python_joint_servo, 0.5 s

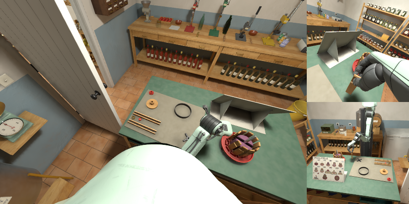R joints 43 4 125 -18 -92 46, 421 -366 207, 27 -2 -96, 0 -100 2, 3, tips 20 46 148, 30 69 150, 8 68 150, -14 52 67. Torso joints 794. Base. Camera 104 2 895, 59 2 -80, 3 -100 0
arm.servo_j([0.744, 0.067, 2.188, -0.313, -1.604, 0.802])
arm.gripper.move(0.003)
arm.move_thumb(0.020, 0.046, 0.148)
arm.move_index(0.030, 0.069, 0.150)
arm.move_middle(0.008, 0.068, 0.150)
arm.move_ring(-0.014, 0.052, 0.067)
torso.move(0.794)
base.move(0.000, 0.000, 0.000)

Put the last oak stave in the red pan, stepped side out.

arm.servo_j([0.908, 0.263, 1.908, -0.404, -1.553, 0.932])
arm.gripper.move(0.000)
arm.move_thumb(0.021, 0.069, 0.139)
arm.move_index(0.028, 0.057, 0.145)
arm.move_middle(0.007, 0.055, 0.144)
